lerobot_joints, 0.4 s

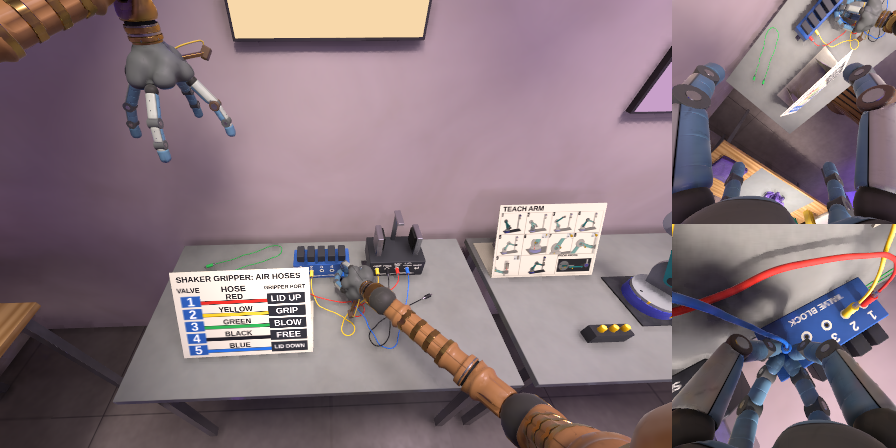R joints 58 28 -98 87 4 -28 20, 779 -60 60, 77 35 -53, 42 35 84, 7, tips 0 -17 178, 14 8 176, -1 10 175, -8 -3 174. L joints 46 106 -78 76 -77 105 -56, 765 336 658, 0 0 -100, 0 -100 0, 195, tips 0 110 179, 110 0 179, 0 -110 179, -110 0 179. Torso joints 514. Base. Camera 120 -1 962, 72 -3 -70, -4 -100 0
{"right_j1.pos": 57.8, "right_j2.pos": 28.1, "right_j3.pos": -97.9, "right_j4.pos": 87.0, "right_j5.pos": 3.7, "right_j6.pos": -28.3, "right_j7.pos": 20.4, "right_grip.pos": 4, "right_thumb_x.pos": 0.0, "right_thumb_y.pos": -16.5, "right_thumb_z.pos": 177.5, "right_index_x.pos": 13.8, "right_index_y.pos": 7.8, "right_index_z.pos": 176.3, "right_middle_x.pos": -1.3, "right_middle_y.pos": 10.3, "right_middle_z.pos": 175.1, "right_ring_x.pos": -8.0, "right_ring_y.pos": -3.0, "right_ring_z.pos": 173.8, "left_j1.pos": 46.0, "left_j2.pos": 106.4, "left_j3.pos": -78.0, "left_j4.pos": 76.0, "left_j5.pos": -76.5, "left_j6.pos": 105.1, "left_j7.pos": -56.5, "left_grip.pos": 100, "left_thumb_x.pos": 0.0, "left_thumb_y.pos": 109.8, "left_thumb_z.pos": 178.8, "left_index_x.pos": 109.8, "left_index_y.pos": 0.0, "left_index_z.pos": 178.8, "left_middle_x.pos": 0.0, "left_middle_y.pos": -109.8, "left_middle_z.pos": 178.8, "left_ring_x.pos": -109.8, "left_ring_y.pos": 0.0, "left_ring_z.pos": 178.8, "t1.pos": 513.9, "forward.pos": 0.0, "left.pos": 0.0, "turn_left.pos": 0.0}

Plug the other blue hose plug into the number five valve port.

{"right_j1.pos": 56.8, "right_j2.pos": 28.3, "right_j3.pos": -97.1, "right_j4.pos": 86.3, "right_j5.pos": 3.8, "right_j6.pos": -28.1, "right_j7.pos": 20.5, "right_grip.pos": 0, "right_thumb_x.pos": 0.0, "right_thumb_y.pos": 0.7, "right_thumb_z.pos": 166.5, "right_index_x.pos": -9.4, "right_index_y.pos": -0.2, "right_index_z.pos": 161.0, "right_middle_x.pos": -0.3, "right_middle_y.pos": -9.0, "right_middle_z.pos": 160.9, "right_ring_x.pos": 9.4, "right_ring_y.pos": -0.1, "right_ring_z.pos": 161.6, "left_j1.pos": 45.9, "left_j2.pos": 106.4, "left_j3.pos": -78.1, "left_j4.pos": 75.8, "left_j5.pos": -76.6, "left_j6.pos": 105.1, "left_j7.pos": -56.6, "left_grip.pos": 100, "left_thumb_x.pos": 0.0, "left_thumb_y.pos": 109.8, "left_thumb_z.pos": 178.8, "left_index_x.pos": 109.9, "left_index_y.pos": 0.0, "left_index_z.pos": 178.8, "left_middle_x.pos": 0.0, "left_middle_y.pos": -109.9, "left_middle_z.pos": 178.8, "left_ring_x.pos": -109.9, "left_ring_y.pos": 0.0, "left_ring_z.pos": 178.8, "t1.pos": 513.8, "forward.pos": 0.0, "left.pos": 0.0, "turn_left.pos": 0.0}
